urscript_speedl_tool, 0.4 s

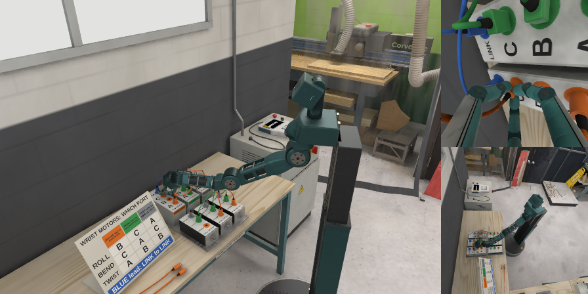R -334 1113 1526, -45 85 26, 11 34 -93, 10, tips 0 -15 153, 5 3 148, -17 10 154. Base. Camera 1252, -1 48 88, 100 2 0

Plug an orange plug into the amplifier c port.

speedl(in_tool([-0.002, -0.004, -0.005, 0.00, 0.00, 0.00]), a=5)
rq_move(254)
set_thumb([0.000, 0.012, -0.007])
set_index([-0.015, -0.007, -0.010])
set_middle([0.015, -0.010, -0.010])
set_base([0.000, 0.000, 0.000])
